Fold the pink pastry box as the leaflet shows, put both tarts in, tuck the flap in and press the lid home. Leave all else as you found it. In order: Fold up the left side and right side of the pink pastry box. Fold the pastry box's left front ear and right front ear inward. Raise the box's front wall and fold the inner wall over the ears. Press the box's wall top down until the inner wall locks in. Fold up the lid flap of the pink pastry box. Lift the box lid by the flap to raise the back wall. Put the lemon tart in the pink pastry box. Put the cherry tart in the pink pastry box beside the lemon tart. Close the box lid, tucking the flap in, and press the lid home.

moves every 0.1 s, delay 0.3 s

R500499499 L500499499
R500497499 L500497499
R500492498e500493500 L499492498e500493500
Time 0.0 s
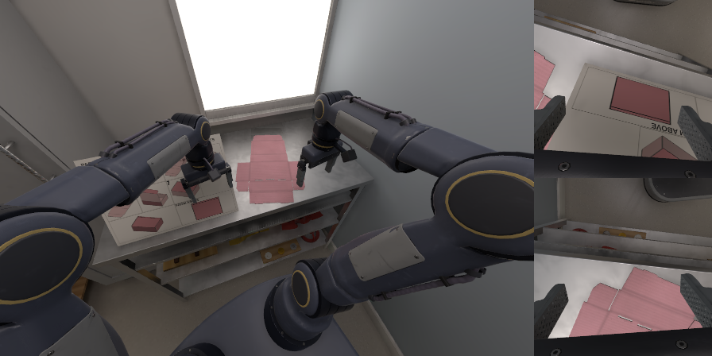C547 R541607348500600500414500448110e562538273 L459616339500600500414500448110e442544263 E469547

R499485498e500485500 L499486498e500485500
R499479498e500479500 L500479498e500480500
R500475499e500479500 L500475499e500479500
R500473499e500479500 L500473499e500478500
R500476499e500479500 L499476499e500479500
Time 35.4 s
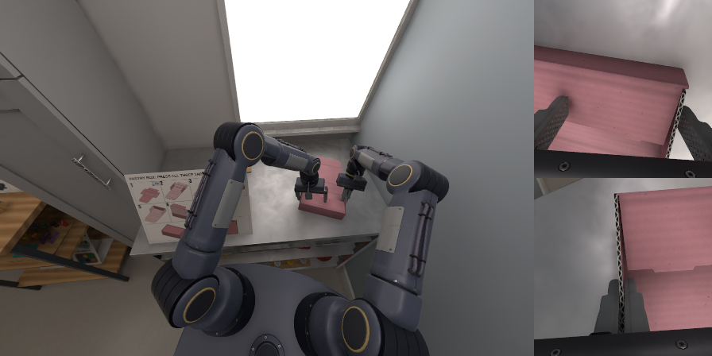C552 R590680353487589455404499526002e592588312 L553676354522597494406523525104e489570325 E512552

L492511489502497507500
L487509487500490506500
L483506486498482503500
L481503486496476502500
L481502486496473501500
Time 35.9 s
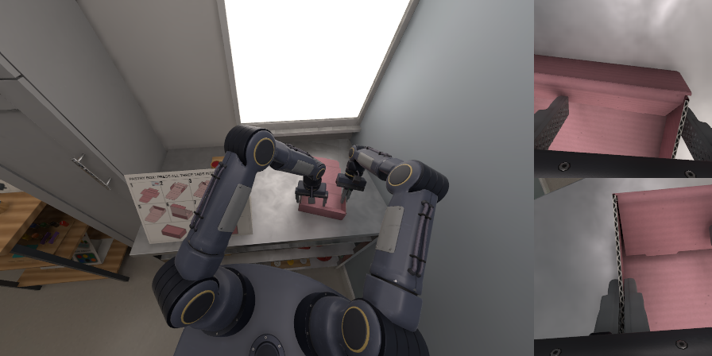C552 R590680353488589455403499525002e591588312 L551681351513599497403514522104e494569322 E512552

L485502485495471501500
L488502484494468500500
L492502484493467499500
L496502484493466498500
L501502484492467496500
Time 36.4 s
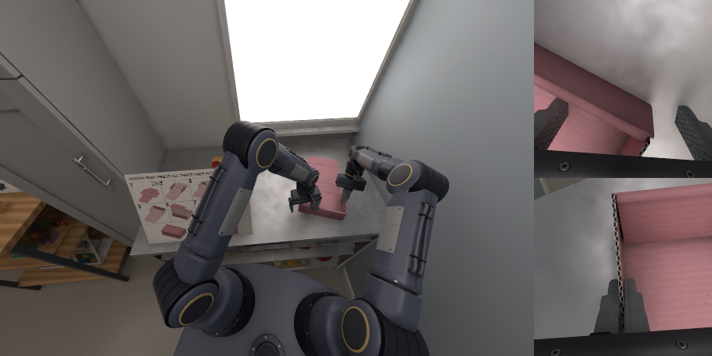C552 R590680353488589455403499524002e591588312 L544682345514599497404512474105e494563317 E512552

L505502485490468494500
L508503486488468491500
L510502487486469490500
L510501489485471491500
L509501492487476493500
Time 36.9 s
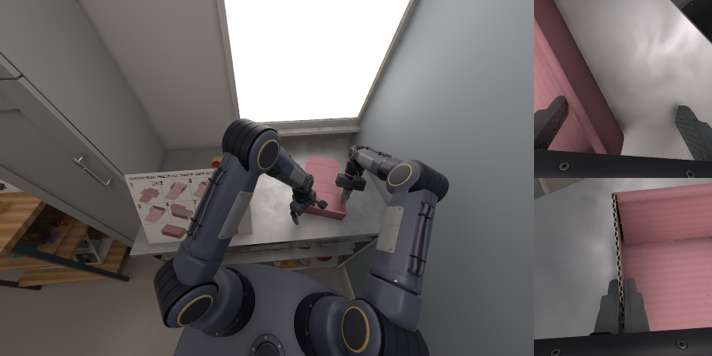C552 R589680353488589455403499525002e591588312 L546683339525597494438511422105e493562317 E512552

L504501494493487496500
hold
hold
L499500498498500500460
L499500499498500500460
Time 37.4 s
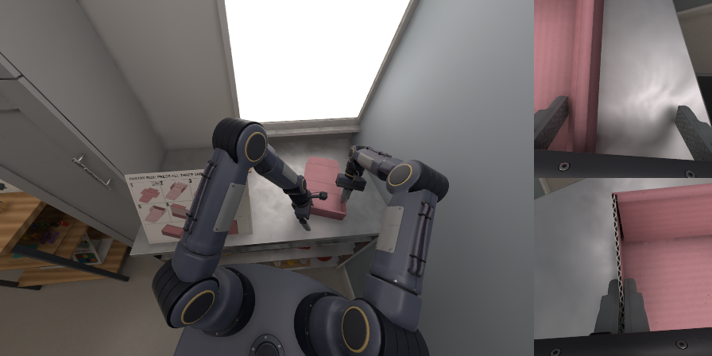C552 R590680353488589455403499524002e591588312 L550683335541591490474501403105e488564321 E512552

L499500501499500500460
L500500502
L499500503499500501460
L499499504499500501460
L499499505499500501460
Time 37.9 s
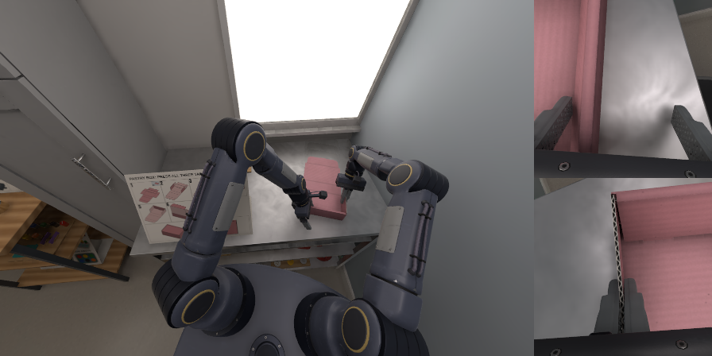C552 R589680353488589455403499524002e591588312 L551683337542590490474501403083e488564322 E512552

L499500506498500501460
L498500505498500501468
L499500505
L501499505
L502499504
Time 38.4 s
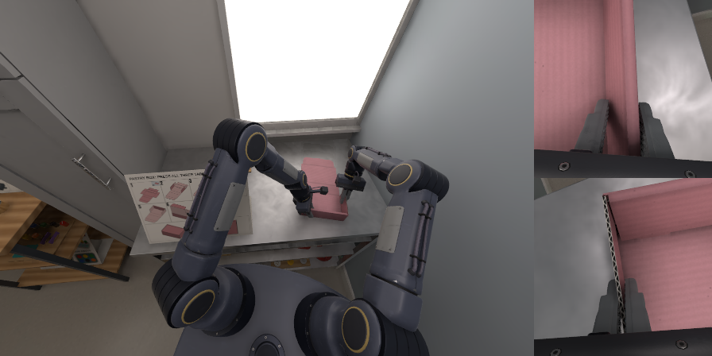C552 R590680353487588455403498524003e592588312 L552681342542590491474502403018e488565323 E512552

hold
hold
L501499500
hold
R497499499500500501514 L501499500500500500507
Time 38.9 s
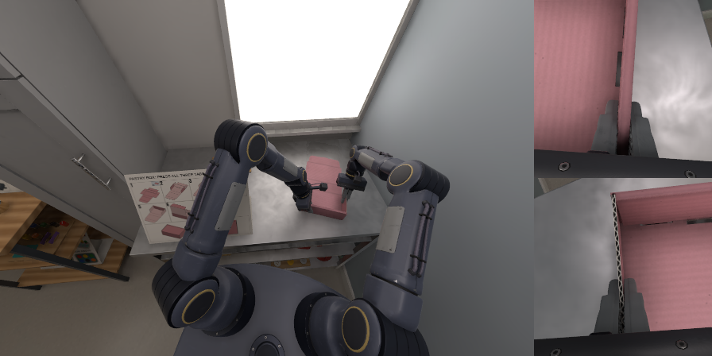C552 R590680353487589456403499525002e592588311 L552681344541590489474500403009e488566323 E512552

hold
hold
hold
hold
hold
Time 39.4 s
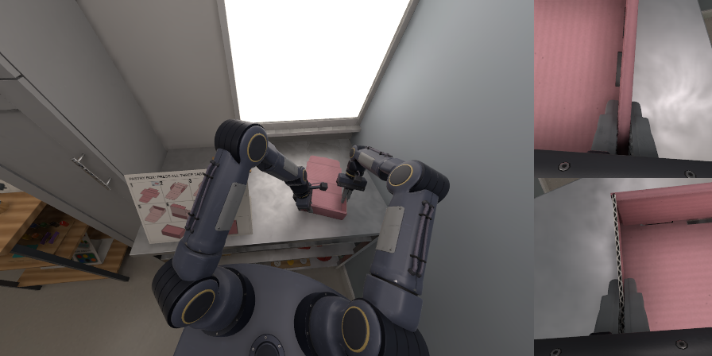C552 R590680353487589456403499525002e592588311 L552681344541591489474500403009e489566323 E512552

R500498498501501500500
R499494498503501499500
R499487498507500498500
R498477497513500497500 L499500499
R497469495517500496500e507453468
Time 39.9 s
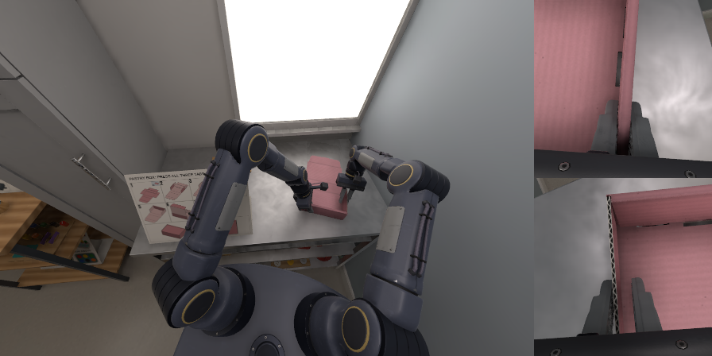C552 R590680353487589457403498526016e592586310 L553681344541590489474500403009e489566323 E512552

R494469491519501499500
R491475488518502504500 L499500499
R487485483517502511500
R483493478515502516500
R481497476513502519500 L499500499
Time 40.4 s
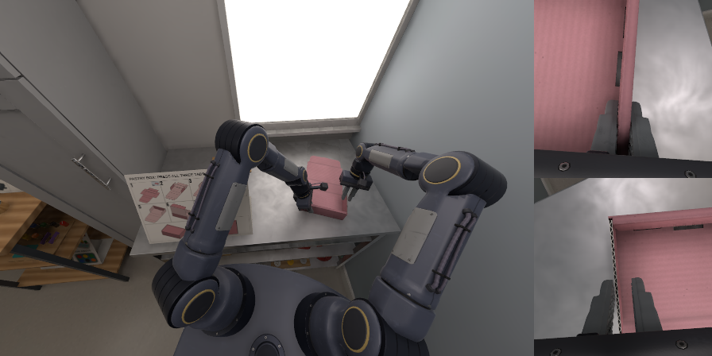C552 R588667350489598483404494526016e596563293 L553682344541590489474500403009e489566323 E512552

R482499477512502519500
R487503484509501514500
R491508490506501509500 L499500500
R495509495 L499501500
R498508497
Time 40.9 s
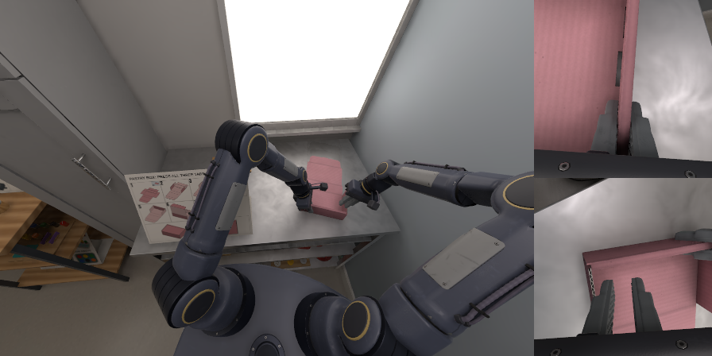C552 R579665339460591510412459524016e608559275 L552682344541590489474500403009e489567324 E512552

R499508499
R499509499
R499508499 L499501499
R499510499 L499501499
R499510499 L499502499
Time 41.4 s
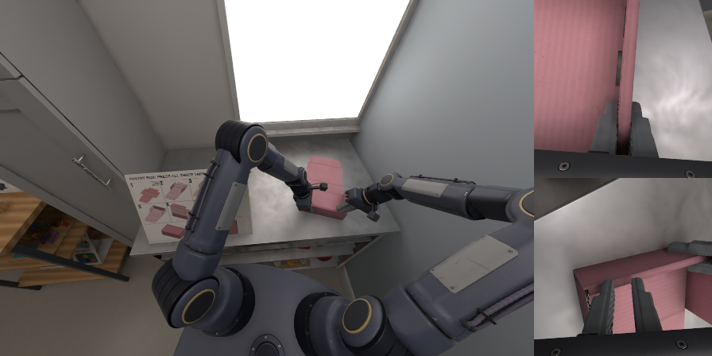C552 R578669338456589512414455523016e611562275 L553682344541590489474500403010e489567324 E512552

R499510499 L500502499
L500503499
R499510499
hold
hold
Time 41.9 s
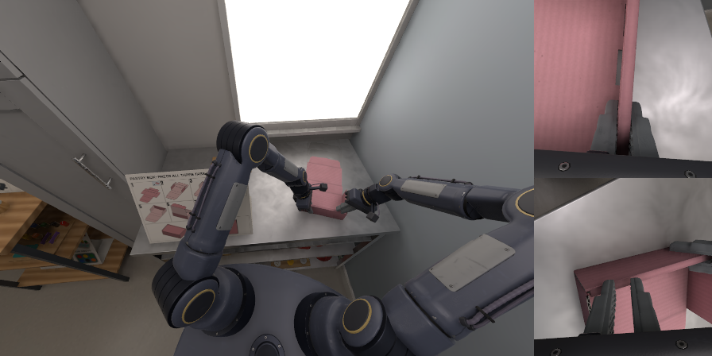C552 R579670338457589512414455523014e611562277 L553683345541591489474500403010e490568325 E512552

R499505499500500500540 L500502499500500500490
R499499499500499500540
R500488500500499500540 L500501499
R501478502500497500540 L499500499
R505475510501490498540 L499500499
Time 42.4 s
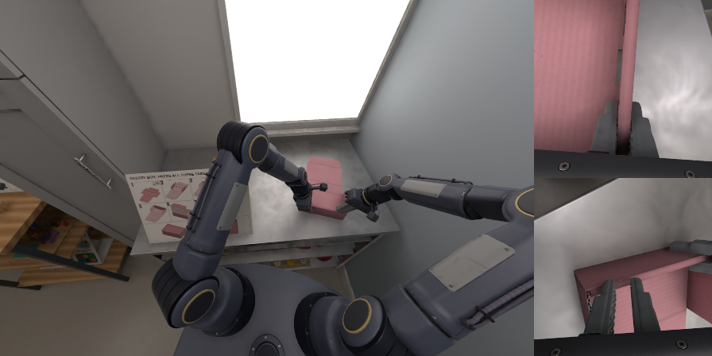C552 R578669338457589512414455523015e611562276 L553683345541591489474499403010e490567324 E512552

R508480519503483495528 L499499498
R513486529504476493500 L498499495
R516491534504470492500 L496498489
R516495536504468492500 L494498480
R513499536504468492500 L492499472
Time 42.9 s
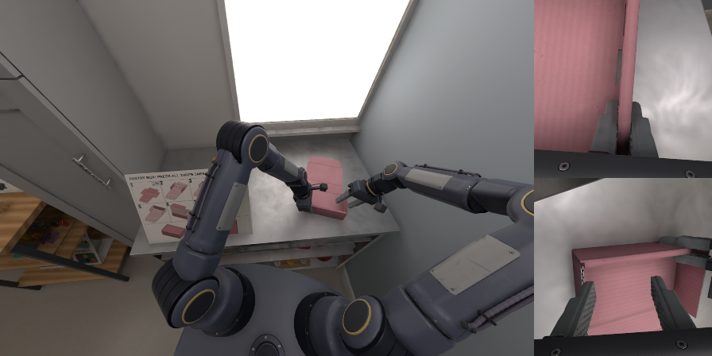C552 R582660346460591505408460500060e608561278 L552683344541591489474500403009e489567324 E512552

R507506535505469492500 L491499468
R502514536505468492500 L490499465
R497521535505468491500 L489500464
R495524535505468491500 L490500464
R494525535505468491500 L490499466
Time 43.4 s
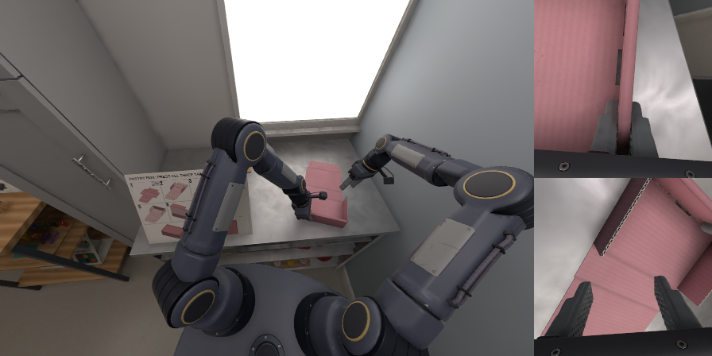C552 R588661365474596493421474445060e604575296 L549682329541591489475500403009e487562320 E512552

R494525534505468492500 L491499468
R494525530504472493500 L492500474
R495524525503477494500 L495500481
R497522515501486497500 L497500490
R499520506499494499500
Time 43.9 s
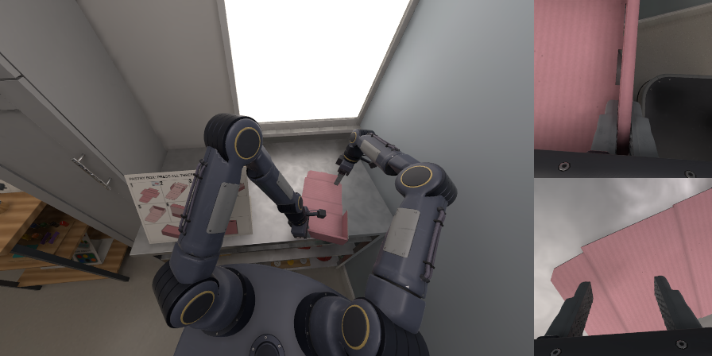C552 R586673382492599490458488410060e591593313 L544682314541591489475500403009e485559318 E512552

R500516502499498500500
R499510500499499500500
R499504499 L499500499
hold
hold
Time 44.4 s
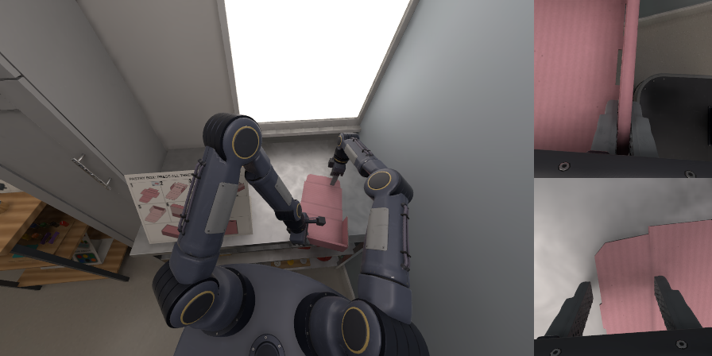C552 R585684388497599489475488404060e585605319 L543683310541591489474500403009e485559318 E512552

hold
R499499498 L500500499502500500500
R499499497 L500500499503500499500
R499499494
R498499492
R497499491
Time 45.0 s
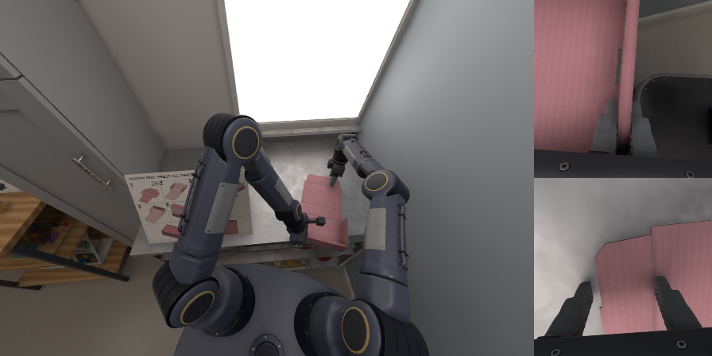C552 R585685388497599488475488404060e585605318 L544683310541591490474501403009e486559318 E512552

R497498491501500500500 L499499499501500500500
R496498492506500498500
R497496494512500497500
R497495494515500496500e517469482 L501499503501500499500
R497495494516500496500
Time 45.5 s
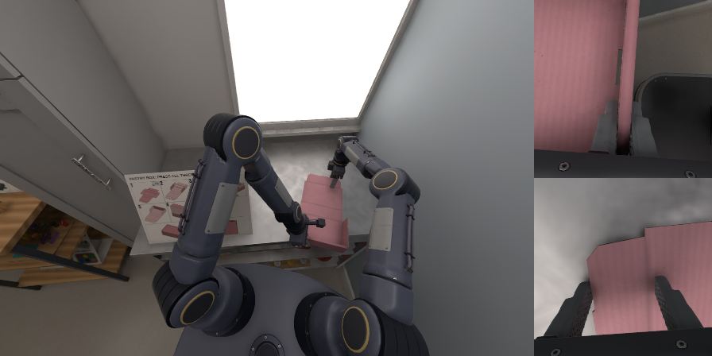C552 R585684385498600491474491404061e590597315 L543683309541591490474502404009e486559318 E512552

R495494493513499497500 L502499504501499500500
R494493490509499498500 L502500504500499500500
R493491486502499500500
R492490481496499502500 L501500506501499500500
R490492476491499503507
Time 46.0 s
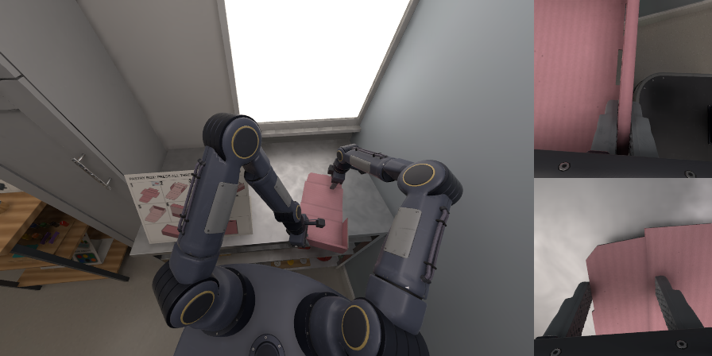C552 R585681384506598519474519405062e595581307 L543683309541591488474500404009e485559318 E512552

R491493475490499503500
R490500472489500503500
R490507472489500503500
R491516473490499503500
R492524476491499502500
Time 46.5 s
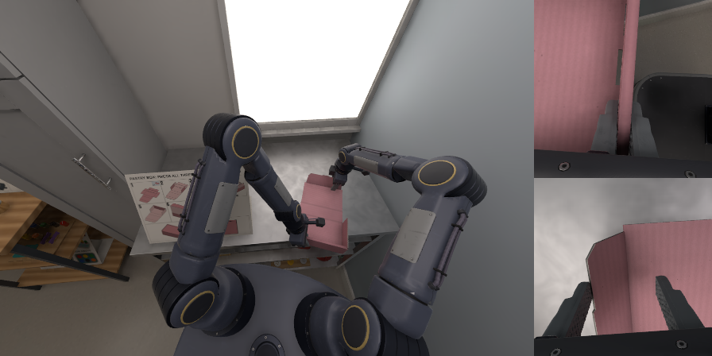C552 R583675376504599514474514404062e597575303 L543683309541591488474499404009e485559319 E512552

R493532480491499502500
R494537484
R497526493
R498507496 L500499499
R500495501501500500500
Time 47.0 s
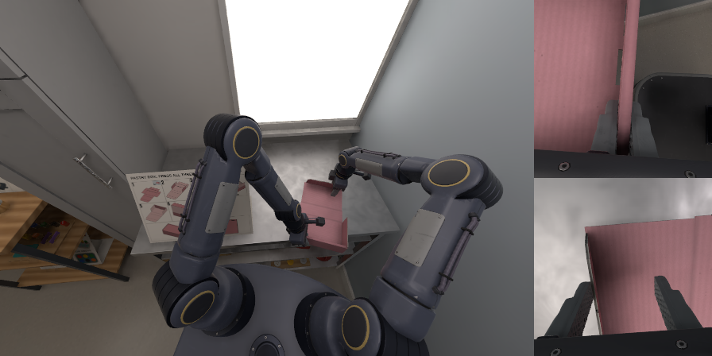C552 R580680367502600506474506404060e597576303 L543683311541591489474500403009e486559319 E512552

R502488508506500500500
R504490519511499504500
R506496527514498510500
R507499528515497514500
R507499524515496513500
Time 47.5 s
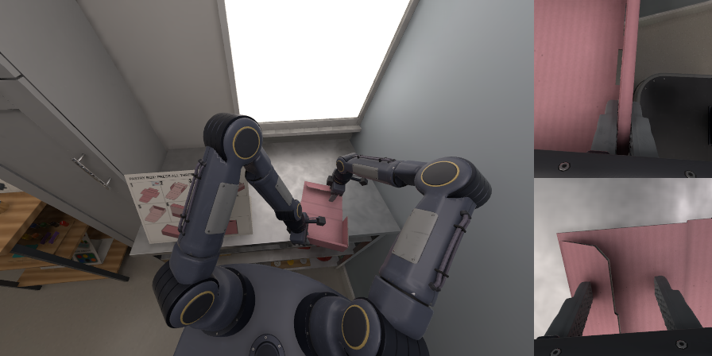C552 R580681368501600510474510404060e599576301 L543683310541591489474500403009e486559318 E512552

R504499513510498508500
hold
R498499500
hold
hold
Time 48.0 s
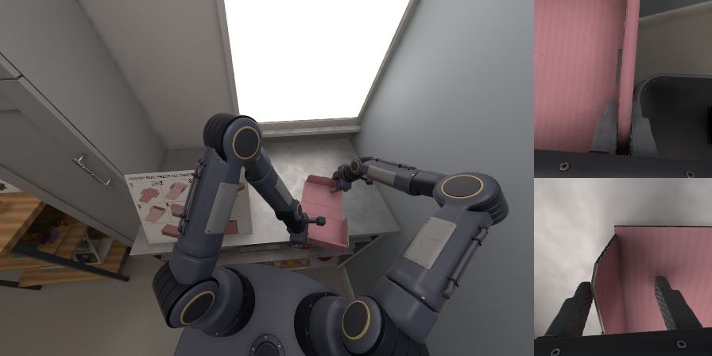C552 R583681379482593530475526407060e609583297 L543683310541591489474500403009e485559318 E512552

hold
R499499499501500500460
R499499499501500500460
R500499499500500500460
hold
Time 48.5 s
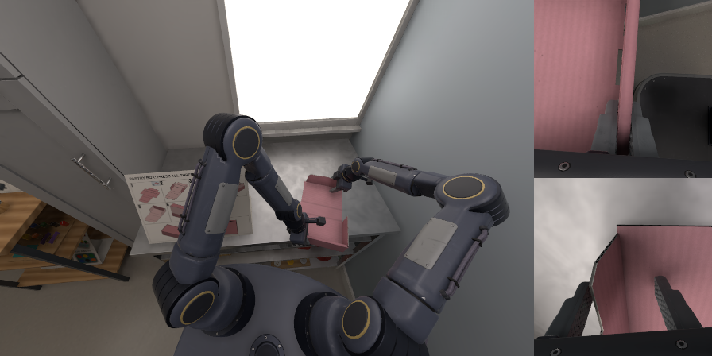C552 R583681379482593531475526407060e609583297 L543683310541591489474500403009e486559318 E512552

R499499500500500500460
R498499499500500500468
hold
R499499499
hold
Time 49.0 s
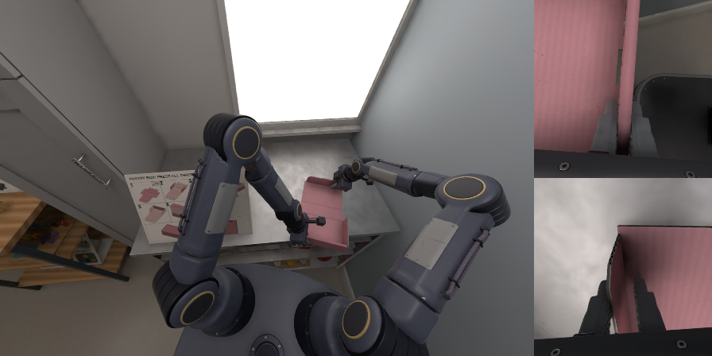C552 R583681379481593531475526407020e610583297 L543683310541591489474500403009e485559318 E512552

hold
hold
L499500499
hold
hold
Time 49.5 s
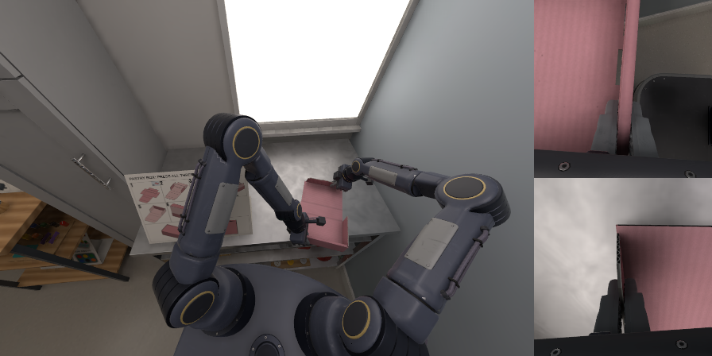C552 R583681379481593531475526407002e610583297 L543683310541591489474500403009e486559318 E512552

R499488501505500498500 L500499502
R500475503510500497500 L501498507
R501462505516500495500 L503498514
R501457505520500494500 L504498519
R499462501518500495500 L503499518
R498469497515500496500 L503500514
R497474495514499496500 L503500512
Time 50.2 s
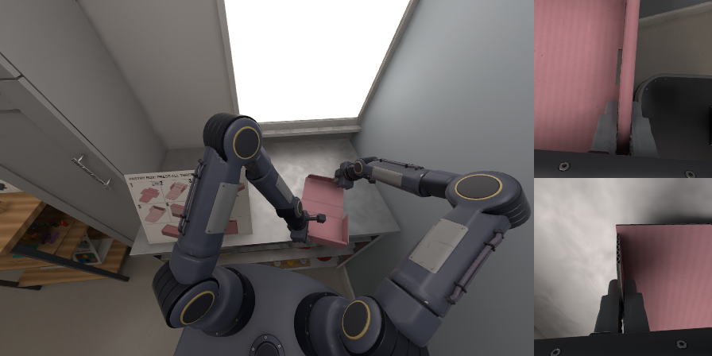C552 R584668381487585551477547415002e607570290 L545682316541591488474499403009e485559318 E512552

R495477493513499496500 L502499512
R494479491512499496500 L502499512e499503504
R495480489512500496500 L502499512e499504504
R496481488512501496500 L503499511e501503502
R497482487512501496500 L503499511e503502500
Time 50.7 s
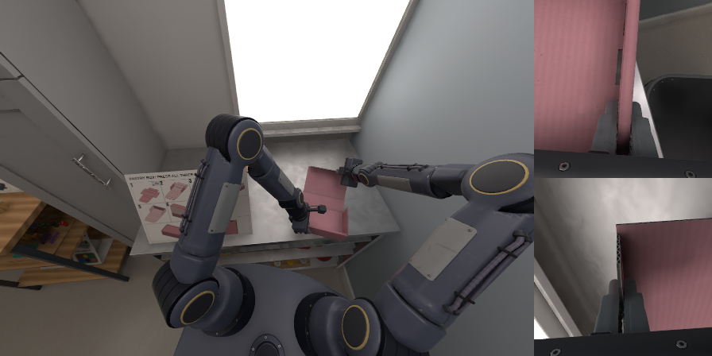C552 R583655379491571570481568429002e588553286 L546682322541591488474499403009e486561320 E512552

R495481482516500495500 L504499515
R493481476522500494500 L505499520
R493485474524501493500 L506499523
R493492476522501494500 L506499523
R494499480516501495500 L505500517
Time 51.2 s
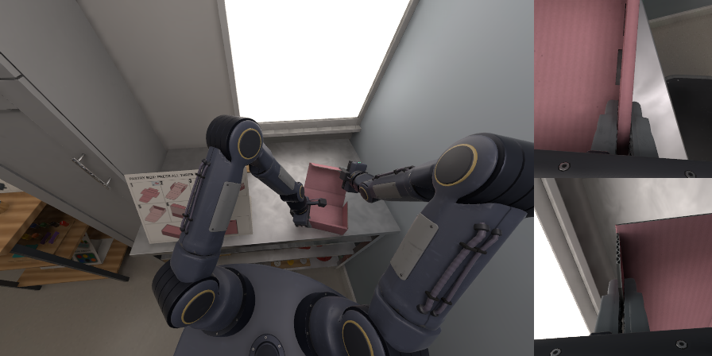C552 R581644372495549587487586451002e573546285 L548682329541591488474499403009e487563321 E512552

R495506484510501497500 L503501511
R496512490504500498500 L502501505
R497518493
R497524496 L501500502
R498525499
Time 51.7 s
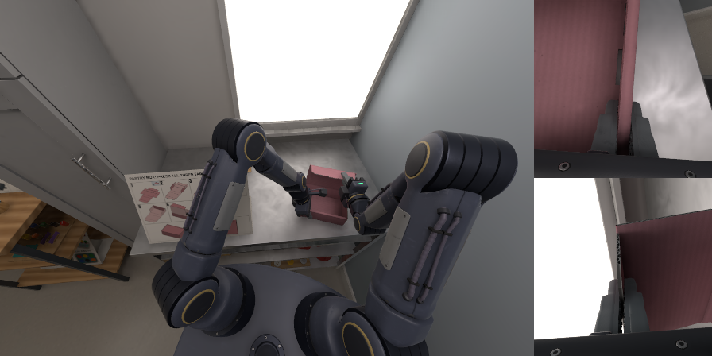C552 R579640362500518598495598482002e571553296 L551683338541591488474499404009e488565323 E512552

R499523501
R499520502
R499514502
R499508502
R501500509497501501500
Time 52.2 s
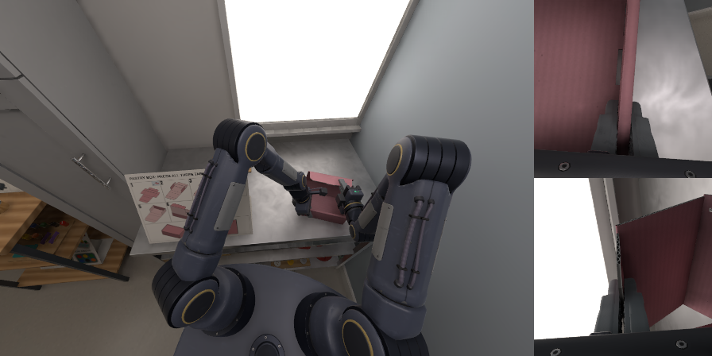C552 R578651361499518598495598482002e571562304 L551683339541591489474500403009e488565323 E512552

R504492520495501501500
R506487528493501501500
R507489530491500502500
R506493527491500502500
R505497521494501501500
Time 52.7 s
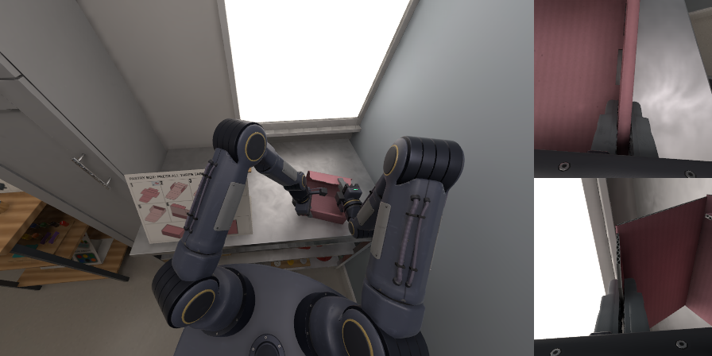C552 R580650367499522597494597478002e571558300 L551683339541591489474500403009e488565323 E512552

R503499512497501500500
R501499505
hold
hold
R499499499500501500540 L500500498500500500540
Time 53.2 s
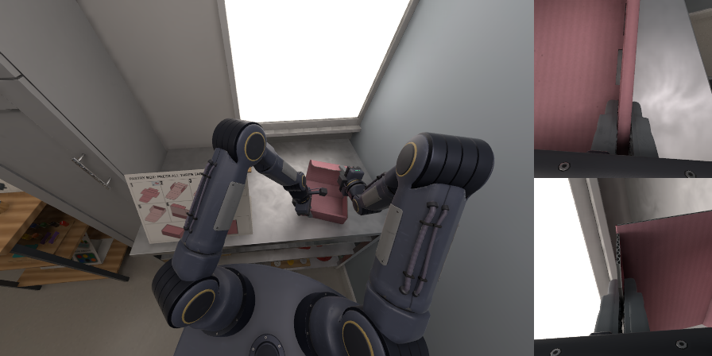C552 R583647378498532595492594467002e571555297 L551683339541591489474500403009e488565323 E512552

R499499499500500500540 L500500498500500500540
R499500499500500500540 L500501499500500500540
R499500499500501500540 L499501499500501500540
R500499499500501500528 L499500500500500500540
L499499499500500500540
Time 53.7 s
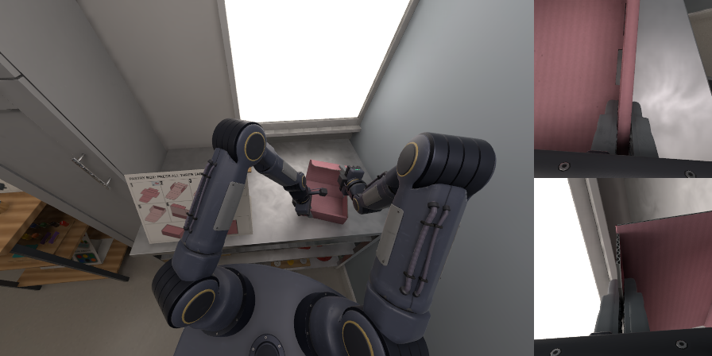C552 R583647378498533595491594467023e571555297 L551683339541591489474500403026e488565323 E512552

L500499499500500500528
hold
L499499500
R499498496 L497495500500500501500
R499497492 L496489500501500502500
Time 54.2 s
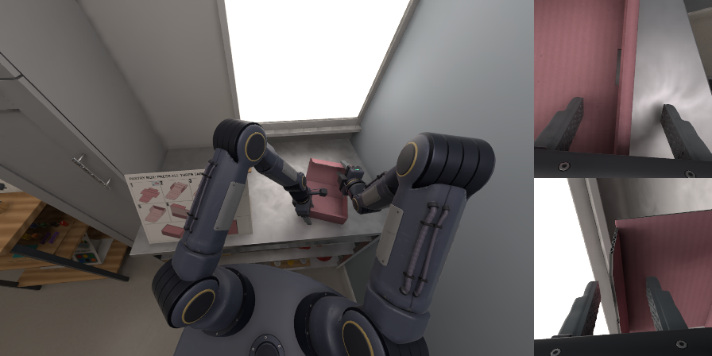C552 R583647378499533595491594467044e571555297 L551683339541591489474500403076e488565323 E512552

R499495485 L493479500501500504500
R499492480499500500500 L490471502502500506500
R499488479496501502500 L486468507502498506500
R499485481492503504500 L483470514501496506500
R498482488485506508500 L477478527500493505500
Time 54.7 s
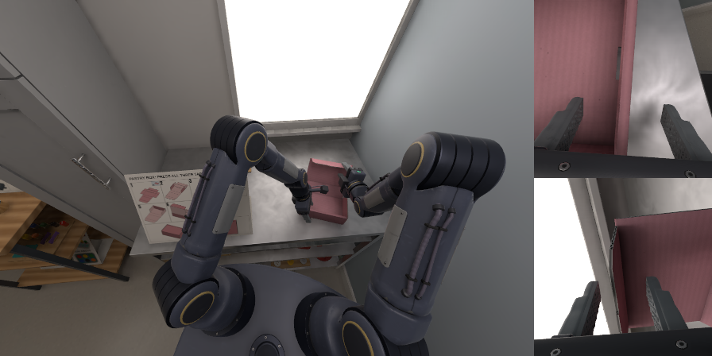C552 R583645373499533594491594467044e572552293 L548675340536593490474500403076e489559316 E512552

R496479494479508511500 L472487540500489503500
R496480501478508511500 L469493546500486502500
R499484507480506509500 L470496545500486501500
R504488514483504507500 L473497543500487501500
R508490524486502506500e540516505 L472497545500487501500
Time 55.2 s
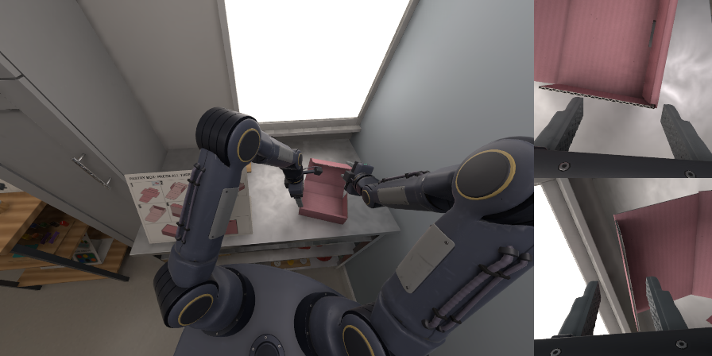C552 R582635369501561579471576442044e575540272 L535665358530595497492499400076e485554314 E512552

R509494532488500506500 L471497546501486501500
R508498540488497506500 L467497549501485500500
R510499546488496506500 L464497551500484500500
R510504546489496506500 L459499548500484501500
R510509542491497505500 L453502542500483501500
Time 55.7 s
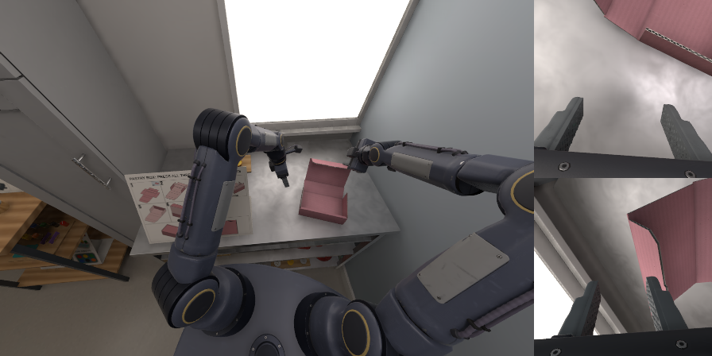C552 R586632383495577563464558427044e593549277 L521664381529596504516499401076e480559321 E512552

R508510531494498503500 L447505534500483501500
R505508520496499502500 L442507529500483501500
R502504510 L439508526500483501500
L439509526501483501500
L441509525501484501500
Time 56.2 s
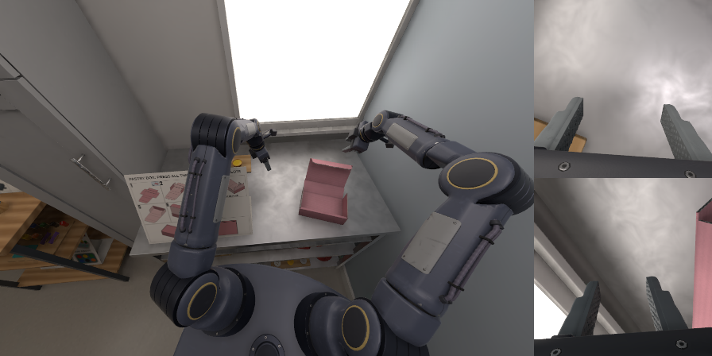C552 R591636402485585550464542417044e597567295 L495666402525596511545499411076e472567329 E512552

R500498499500500500500 L445508523500485501500
L457506518500488501500
L471504512501492500500
L486501505501496500500
hold
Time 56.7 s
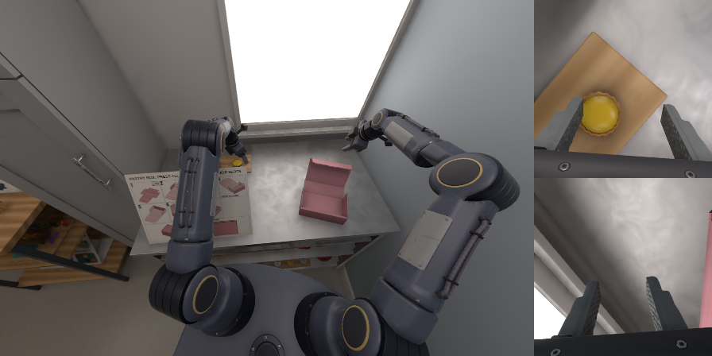C552 R591637403485586549464542417044e597568297 L465671416519597517569499428076e462576336 E512552

L500499499
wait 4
L501498499
hold
hold
hold
